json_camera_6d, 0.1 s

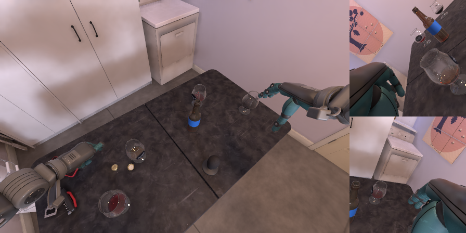R 287 -18 438, -12 47 88, -2 -88 47, 96, tips 15 -12 123, 21 106 124, 4 106 125, -13 107 122. L -317 154 580, -4 22 98, -61 76 -19, 28, tips 16 -17 106, 16 -77 107, 6 -43 74, -10 -40 66. Base. Camera 723, 0 -57 -82
{"right": {"position": [0.287, -0.018, 0.438], "rotation": [-0.993, -0.039, -0.113, -0.018, -0.883, 0.469], "gripper": 0.096, "thumb": [0.015, -0.012, 0.123], "index": [0.021, 0.106, 0.124], "middle": [0.004, 0.106, 0.125], "ring": [-0.013, 0.107, 0.122]}, "left": {"position": [-0.317, 0.154, 0.580], "rotation": [0.788, 0.607, -0.103, -0.615, 0.765, -0.193], "gripper": 0.028, "thumb": [0.016, -0.017, 0.106], "index": [0.016, -0.077, 0.107], "middle": [0.006, -0.043, 0.074], "ring": [-0.010, -0.040, 0.066]}, "base": [0.000, 0.000, 0.000]}

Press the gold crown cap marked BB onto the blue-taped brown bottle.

{"right": {"position": [0.287, -0.019, 0.438], "rotation": [-0.993, -0.039, -0.113, -0.018, -0.883, 0.469], "gripper": 0.096, "thumb": [0.015, -0.012, 0.123], "index": [0.021, 0.106, 0.124], "middle": [0.004, 0.106, 0.125], "ring": [-0.013, 0.107, 0.122]}, "left": {"position": [-0.317, 0.178, 0.616], "rotation": [0.792, 0.572, -0.215, -0.610, 0.728, -0.313], "gripper": 0.028, "thumb": [0.016, -0.016, 0.107], "index": [0.016, -0.076, 0.107], "middle": [0.006, -0.043, 0.075], "ring": [-0.010, -0.040, 0.066]}, "base": [0.000, 0.000, 0.000]}
